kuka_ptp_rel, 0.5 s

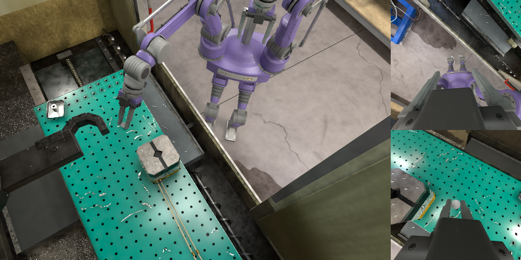R joints 21 24 78 4 49 -3, 631 -413 148, 52 -18 -84, -32 -95 0, 23. L joints -37 10 30 -5 83 37, 286 -13 375, 0 0 -100, 0 -100 0, 80. Torso joints 280. Camera 1040 -86 1096, -43 -5 -90, -23 97 6

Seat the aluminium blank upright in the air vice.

R: PTP_REL {A1 -8.92, A2 3.30, A3 -9.50, A4 -1.87, A5 -0.31, A6 1.29}
R: GRIP(0.0)
L: PTP_REL {A1 -0.05, A2 -0.01, A3 0.00, A4 -0.02, A5 0.00, A6 0.05}
